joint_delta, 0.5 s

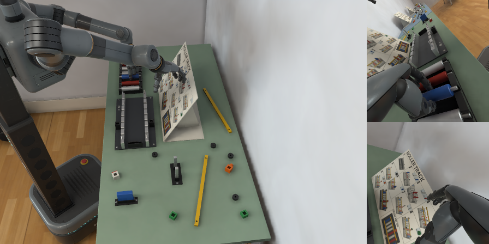R joints 36 145 -59 143 96 -17 29, 409 -428 1090, 0 0 -100, 100 0 0, 96, tips 17 -13 122, 29 106 123, 6 107 125, -18 107 121. L joints 52 35 -66 83 96 -61 -67, 515 12 820, 1 0 -100, 35 94 0, 8, tips 16 -29 123, 25 -63 124, 6 -44 64, -13 -42 57. Torso joints 714. Base. Camera -238 -1217 1932, 47 50 -72, 74 -68 1

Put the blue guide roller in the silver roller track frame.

R505500500499509496492500 L568499468657423508720492t504482495i498517493m500500500r500500500 T498 B500500500
